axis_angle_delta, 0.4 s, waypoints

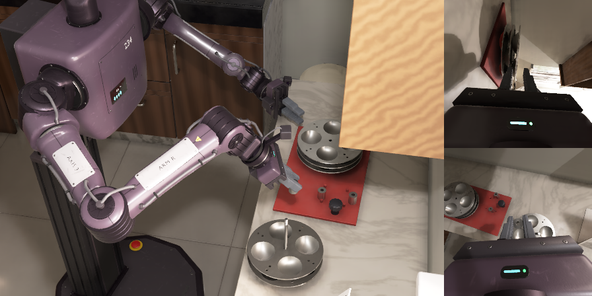R 585 -31 230, 54 33 -77, 52 -85 0, 19. L 458 368 68, 89 -46 -5, 4 -2 100, 23. Base. Camera 931 -1078 1387, -33 65 -69, 91 41 -4

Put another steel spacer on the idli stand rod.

right position: 0.5 -6.1 -1.3; rotation: 0.04 -0.04 -1.00 9.3; gripper: 0.9
left position: 0.0 0.0 0.0
base: 0.0 0.0 0.0
